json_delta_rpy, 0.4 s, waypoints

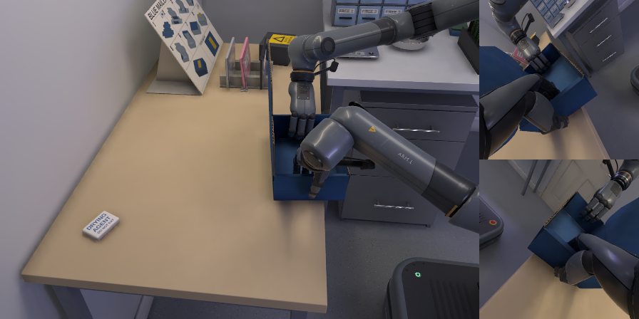R 593 -107 20, 11 -7 -99, -14 99 -8, 4, tips 16 45 121, 25 65 123, 6 65 123, -14 65 120. L 558 145 45, 8 1 -100, -14 99 0, 30, tips 17 -25 123, 26 -72 124, 6 -72 124, -15 -70 121. Base. Camera 586 866 699, 15 -76 -63, -99 -17 -3

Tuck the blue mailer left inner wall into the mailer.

{"right": {"position": {"x": -0.3, "y": -0.6, "z": -16.1}, "rotation": {"roll": -0.5, "pitch": 0.8, "yaw": -0.3}, "grip": 0.00, "thumb": {"thumb_x": 4.7, "thumb_y": 23.0, "thumb_z": -11.6}, "index": {"index_x": -0.7, "index_y": -9.5, "index_z": -3.4}, "middle": {"middle_x": 0.0, "middle_y": -3.8, "middle_z": -1.4}, "ring": {"ring_x": -0.1, "ring_y": -3.4, "ring_z": -0.8}}, "left": {"position": {"x": 3.4, "y": 1.6, "z": -4.5}, "rotation": {"roll": -1.0, "pitch": -0.2, "yaw": 0.0}, "grip": 0.18, "thumb": {"thumb_x": 0.0, "thumb_y": -8.2, "thumb_z": -1.1}, "index": {"index_x": -0.6, "index_y": 7.3, "index_z": -0.8}, "middle": {"middle_x": 0.0, "middle_y": 5.5, "middle_z": -1.0}, "ring": {"ring_x": -0.1, "ring_y": 1.1, "ring_z": -0.2}}, "base": {"forward": 0.1, "left": 0.0, "turn_left": 0.0}}
